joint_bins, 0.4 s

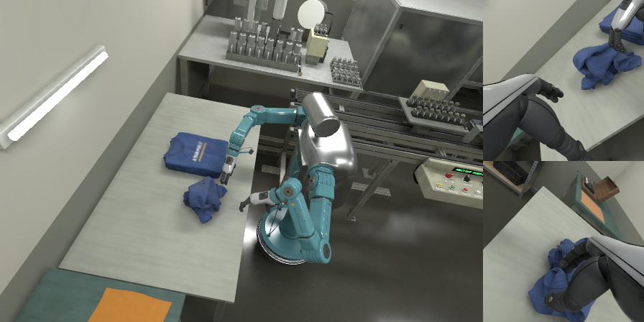R joints 94 5 -81 81 79 -60 5, 515 125 121, 0 0 -100, 33 94 0, 50, tips 15 14 124, 21 79 125, 4 80 125. L joints 20 72 35 138 82 -105 37, 377 376 243, 0 0 -100, -100 0 0, 96, tips 15 12 123, 21 -106 124, 4 -106 125. Torso joints 222. Base. Camera 516 1019 1219, -4 -68 -73, -99 -7 13

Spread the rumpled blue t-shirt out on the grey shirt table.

104 118 130 93 152 134 42 104 128 135 127 128 123 127 128 125 127 128 128 128 128 128 128 128 255 128 128 128 128 128 128 128 128 128 128 128 128 128
